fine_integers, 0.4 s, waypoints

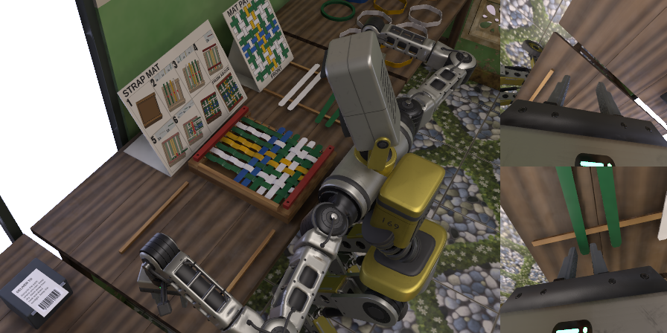R 292 -501 35, 0 1 -100, 100 2 0, 25. L 257 537 106, 0 0 -100, 88 48 0, 50. Base. Camera -202 878 1206, 38 -53 -76, -82 -58 0
29200,-50078,3460,-21886,-22438,-61,2500,25691,53742,10647,15965,27042,-77,4972,0,0,0

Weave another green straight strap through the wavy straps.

29210,-49925,1854,-21881,-22433,-58,2500,25684,53746,10645,15962,27042,-78,4972,0,0,-3
